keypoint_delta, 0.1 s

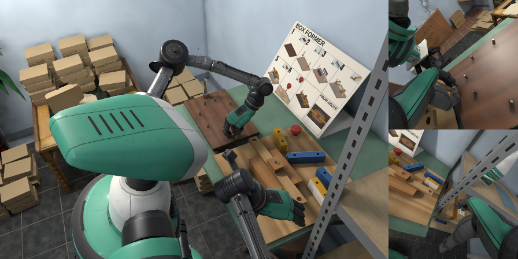R 137 737 409, 0 100 0, 98 0 20, 96, tips 15 -12 123, 21 106 124, 4 106 125, -13 107 122, -28 104 102. L 88 898 861, 0 100 -1, 92 0 38, 17, tips 17 -32 124, 24 -63 125, 7 -64 125, -10 -43 56, -22 -42 51. Base. Camera 1743, -6 71 70, 100 8 0

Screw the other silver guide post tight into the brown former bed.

R500500500i500500500r500500500 L500500499504501504495501501t500502500i499498500m500498500r500501500l500500500 B500500500
